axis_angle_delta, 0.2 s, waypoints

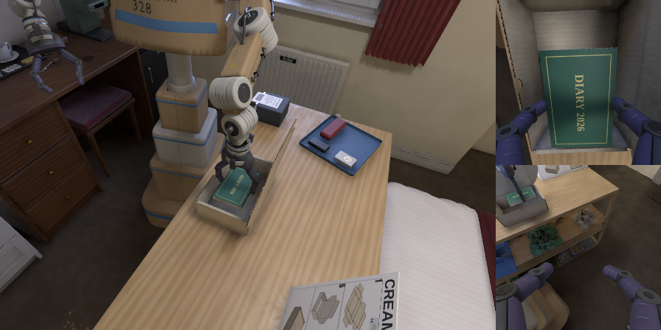R 406 -190 270, 49 50 -71, 68 -73 -4, 67, tips 0 -42 146, 0 41 146. L 512 343 92, 0 0 -100, 23 97 0, 84, tips 0 53 146, 0 -48 147. Base. Camera 1022 420 736, -68 -6 -73, -17 98 7

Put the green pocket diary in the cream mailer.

right position: 0.0 0.0 0.0; rotation: -0.99 -0.09 -0.04 0.1; gripper: 6.7; thumb: 0.0 0.0 0.0; index: 0.0 -0.1 0.0
left position: 0.2 -0.2 -3.7; rotation: -0.56 -0.82 0.03 0.5; gripper: 6.9; thumb: 0.0 -1.9 -0.1; index: 0.0 2.7 -0.3
base: 0.0 0.0 0.0
